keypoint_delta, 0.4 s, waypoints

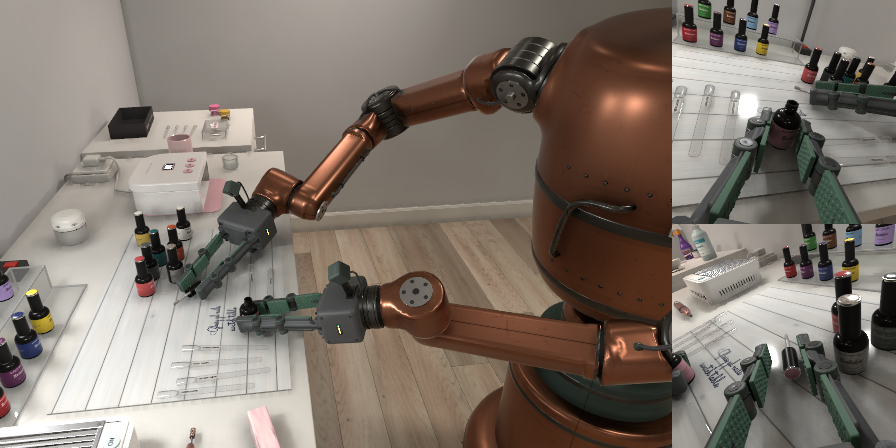R -245 508 727, -47 29 -83, -87 0 50, 33. L -131 509 636, -95 24 21, 21 0 98, 28. Camera 532, 0 48 88, 100 0 0

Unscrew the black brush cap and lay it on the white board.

R500500500500500500500500500 L500501499505499522495499479
